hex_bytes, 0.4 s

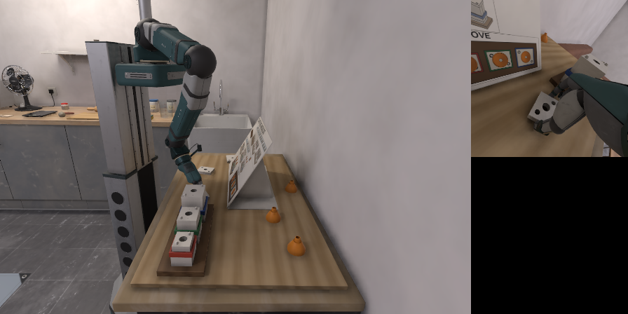R -130 499 879, 24 97 10, 38 0 -92, 37, tips 14 12 124, 15 84 126, 6 44 67. Base. Camera 528, 1 36 93, 100 -2 0

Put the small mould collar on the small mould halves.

82280976E7FD80180DC428098117FE8047EC7F580080D7E7800800800
